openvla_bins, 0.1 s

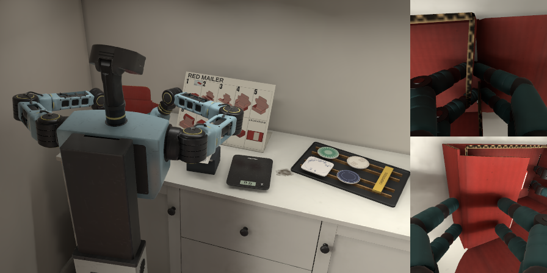R -239 -24 1931, -49 63 60, -86 -45 -22, 44, tips 19 -30 131, 19 30 131, -19 29 131, -19 -30 131. L -455 22 1980, -2 85 53, -99 -10 13, 0, tips 18 -1 127, 19 -14 128, -19 -5 129, -19 8 130. Base. Camera 1056, 1 -86 -51

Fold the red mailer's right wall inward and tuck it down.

127 128 129 133 136 119 95 128 128 128 128 128 128 128 128 128 128 129 128 128 128 128 128 128 128 0 128 128 128 128 128 128 128 128 128 128 128 128 128 128 128
